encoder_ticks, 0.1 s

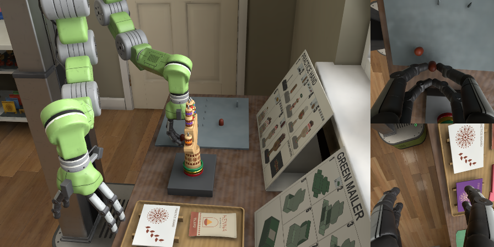R joints 72 -16 62 71 109 161 48, 200 -564 134, 0 1 -100, 98 -20 -1, 126, tips 18 -74 147, 18 74 147, -18 74 147, -18 -74 147. L joints -49 -16 61 54 138 122 9, 347 -109 40, 0 0 -100, 100 4 0, 13, tips 19 14 146, 18 -15 146, -18 -6 146, -18 6 146. Torso joints 669. Base. Camera 533 -1164 771, -14 84 -53, 99 13 -5
2866,1864,2749,2860,3283,3880,2598,126,18,-74,147,18,74,147,-18,74,147,-18,-74,147,1491,1863,2746,2658,3616,3439,2153,13,19,14,146,18,-15,146,-18,-6,146,-18,6,146,669,0,0,2048

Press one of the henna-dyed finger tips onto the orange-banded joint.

2866,1863,2749,2860,3283,3879,2598,126,18,-74,147,18,74,147,-18,74,147,-18,-74,147,1492,1846,2810,2657,3570,3514,2106,0,19,9,144,18,-7,143,-18,3,142,-18,-3,142,669,0,0,2048
